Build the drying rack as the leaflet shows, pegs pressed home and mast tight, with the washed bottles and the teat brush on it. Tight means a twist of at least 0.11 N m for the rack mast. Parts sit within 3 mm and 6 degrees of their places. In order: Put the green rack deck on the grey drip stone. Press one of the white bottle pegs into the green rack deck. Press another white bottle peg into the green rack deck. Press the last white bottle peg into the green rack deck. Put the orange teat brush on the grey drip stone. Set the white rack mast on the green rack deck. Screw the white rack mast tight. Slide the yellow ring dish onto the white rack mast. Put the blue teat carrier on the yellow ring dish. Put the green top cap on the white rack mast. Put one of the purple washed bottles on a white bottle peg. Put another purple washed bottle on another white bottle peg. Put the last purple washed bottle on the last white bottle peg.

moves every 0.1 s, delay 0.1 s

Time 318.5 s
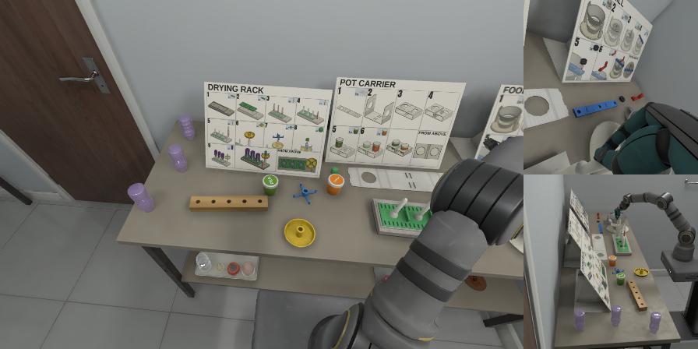C550 R655623345500600500595500531000t517538603i514549605m505536561e566562294 E505550

R501501497499512500500t498511495i503483494m500501499
R501501497499512500500t499521488i505474486m500500497
R500501497500512500500t500524486i505472484
R500500497500512500500m500500497
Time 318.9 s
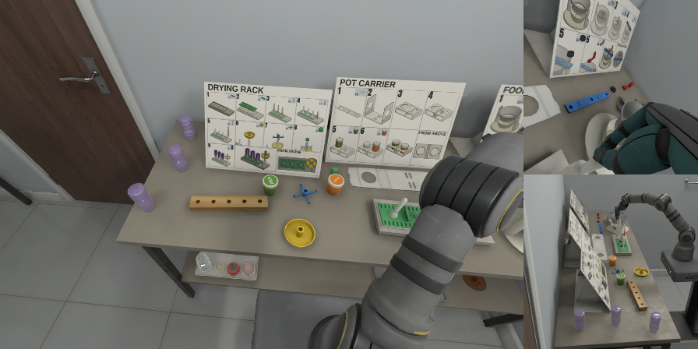C550 R656623344500600500599500515000t519542601i514546604m505536560e565564297 E505550

R499500497500512500500m500500497
R499500498499512500500
R498500499499512500500m500500497
R498500499499512501500
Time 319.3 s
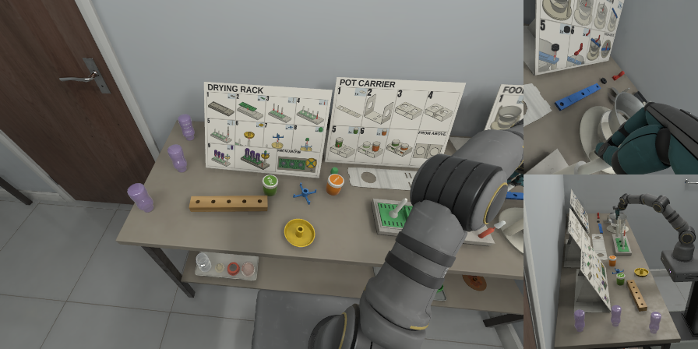C550 R656623344501600500600499503000t520543601i514545604m505537557e564566300 E505550

R498500498499512501500m500500498
R498500498500511501500m500500498
R499499499500500500500t493494503i500503501m500500507
Rt494502499i501491496m500500506
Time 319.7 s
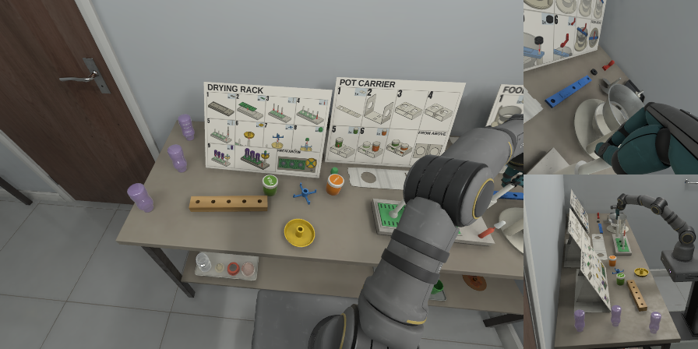C550 R656623345500600500600500490000t519542601i514546605m505536556e564569302 E505550

Rt496514492i504479489m500500503
Rt499523486i506471483m500500497
Rt499521487i506472484m500500497
Rm500500497
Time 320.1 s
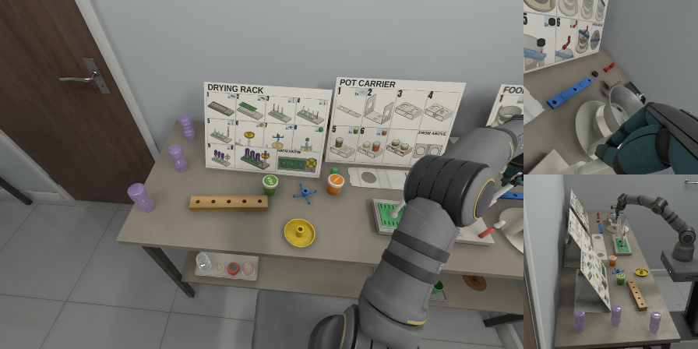C550 R656623345501600500600499494000t520544601i514545604m505536558e564568301 E505550

R499497499m500500497
R499494501
R498490501m500500498
R498486500t497519488m500501498
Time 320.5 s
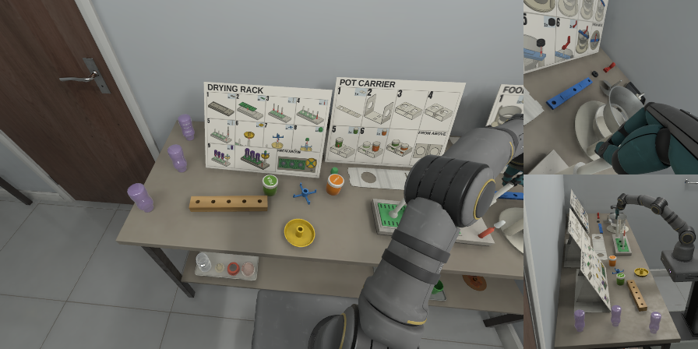C550 R656622345501600500600499494000t520544601i514545604m506537555e564568301 E505550

R498483499
R500501499500500500500
Rm500500499
R499508499
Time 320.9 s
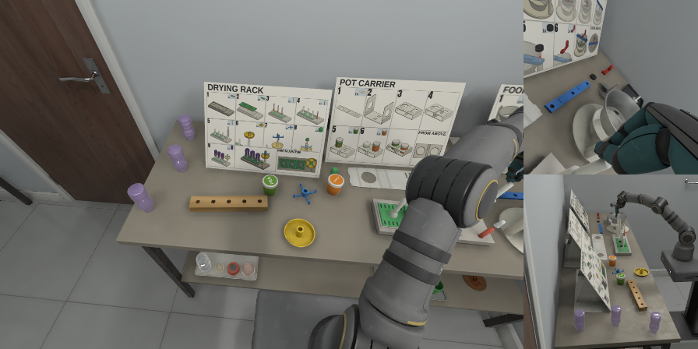C550 R656620346501600500600499494000t521544601i514542604m506538553e564568301 E505550

hold
hold
Rt499516490i505478486
Rt498513493i503485492m500499502
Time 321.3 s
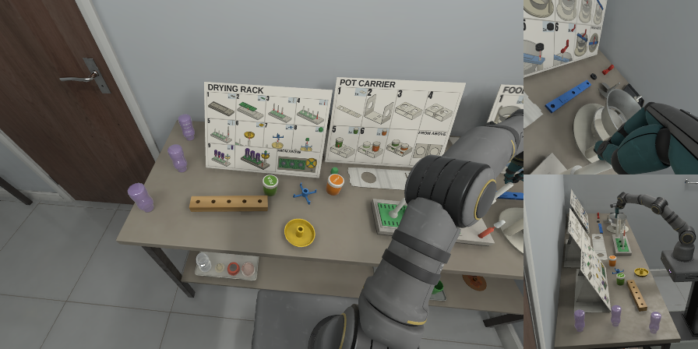C550 R656620346501600500600499494000t522545600i515541603m506537553e564568301 E505550

Rt494495503i500505502m499498517
Rt491470509i499533507m498515543
Rt491449506i501547504m498545548
Rt492451502i501537501m499550534
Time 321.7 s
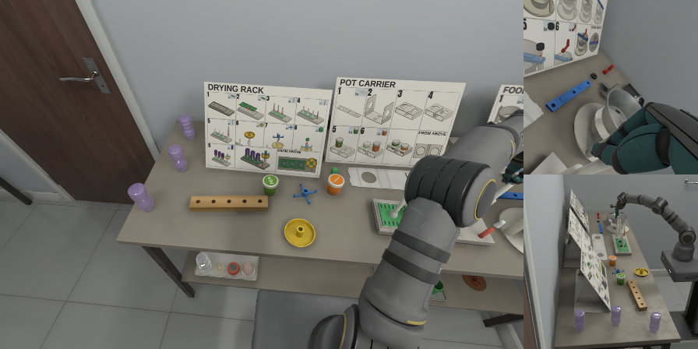C550 R656620346502600500600499494021t517522607i514566608m504546592e564568301 E505550

Rt496469497i503520497m500538514
Rt498484496i503511497m500516500
Ri502507498m500509499
hold
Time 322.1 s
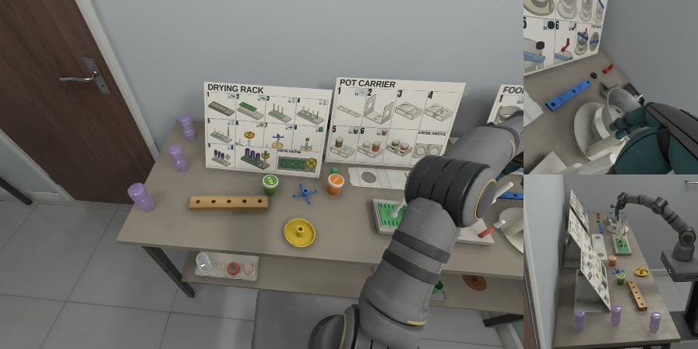C550 R656621346501600500600499494081t513491604i518588605m504586605e564568301 E505550

hold
R500500500502498500500t499503501i500499500m500500499
R500500499504496501500t499511501i500494501m500493499
R500500498507493501500t500516501i500489501m500488500
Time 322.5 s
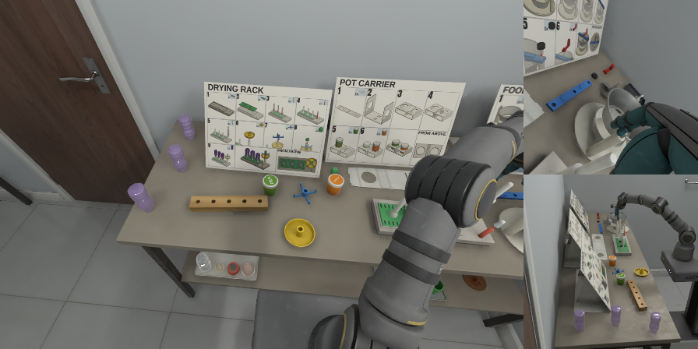C550 R656621346501600502600500496081t513493604i518587605m504587605e564567301 E505550

R500501497509491502500t500513500i500486500m500487500
R500501497511490502500t500501500i500497500m500499500
R501502497511489502500t500509500i500493500m500495500
R501502498512489502500t500503500i500497500m500497500
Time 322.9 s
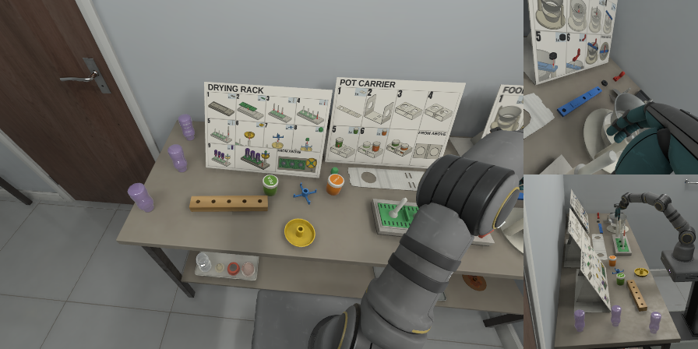C550 R656622345497599515600502509056t513507605i518574605m504576605e565563295 E505550

R501502498512489502500i500495500m500495500
R501501497512489502500t500504500i500497500m500498500
R500501497512489502500t500499500i500499500m500497500
R500501497511488502500m500498500
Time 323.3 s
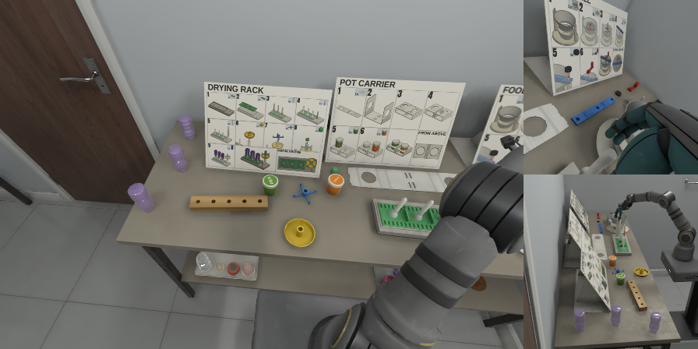C550 R656622344492596528598502522050t513509605i518571605m504572605e568559287 E505550

R500502497512488503500
R501503497512488503500
R501504498512489503500
R501508499511489503500
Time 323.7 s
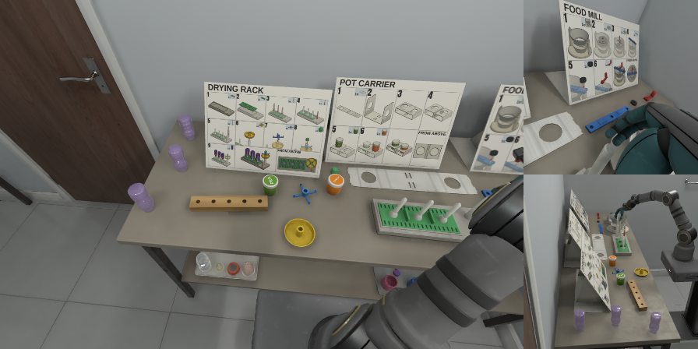C550 R656623344485592537594501534051t513507605i518571605m504572605e574559280 E505550

R501512499511490504500
R502517499511490505500
R502519498512490506500
R502521498512489506500
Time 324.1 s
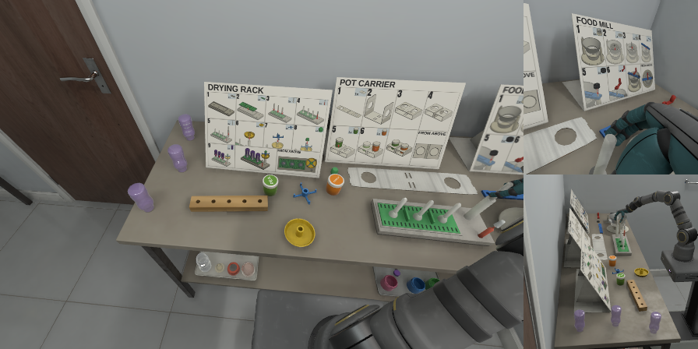C550 R656629343474584548588501547051t513507605i518571605m504572605e581562274 E505550

R502521499511489506500
R502522499511490507500
R501521500511490506500
R501518500509492505500
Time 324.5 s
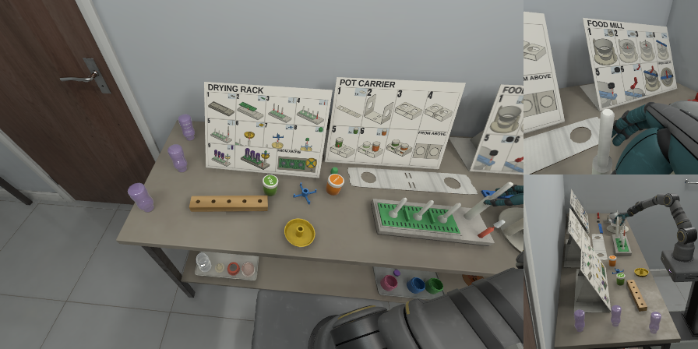C550 R656636343462575554582500557051t513507605i518571605m504572605e590570270 E505550

R501514499507494504500
hold
R500504500502498501500
hold
